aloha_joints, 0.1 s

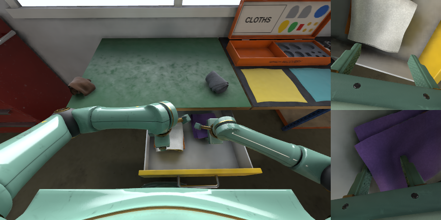R joints 32 48 -61 117 52 -90 -2, 411 -221 680, 31 0 -95, 95 1 31, 52. L joints 63 15 -82 120 99 -133 59, 345 13 800, 11 -1 -99, -99 -8 -11, 87. Torso joints 259. Base. Head 0 57. Camera 169 0 1279, 54 0 -84, 0 -100 0
[1.096, 0.270, -1.425, 2.095, 1.722, -2.322, 1.031, 0.79, 0.562, 0.833, -1.059, 2.036, 0.899, -1.574, -0.030, 0.48, 0.259, 0.000, 0.000, 0.000, 0.001, 0.999]

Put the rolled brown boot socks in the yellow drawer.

[1.193, 0.323, -1.416, 2.152, 1.836, -2.325, 1.124, 0.79, 0.584, 0.829, -1.056, 2.028, 1.000, -1.624, -0.034, 0.59, 0.259, 0.000, 0.000, 0.000, 0.004, 0.997]
